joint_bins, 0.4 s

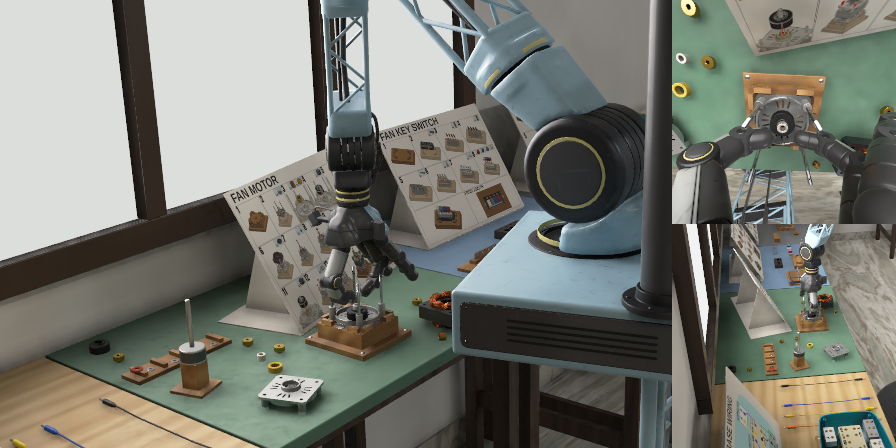R joints 12 41 -22 122 39 23 42, 527 -270 883, 0 0 -100, -28 -96 0, 24, tips 0 -25 158, 30 122 159, 0 22 160, -30 124 157. Torso joints 580. Base. Camera -184 1257 1524, 42 -86 -29, -90 -42 -6

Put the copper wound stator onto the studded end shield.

116 112 112 130 115 144 138 41 128 128 128 128 128 128 128 128 128 128 128 128 128 128 128 128
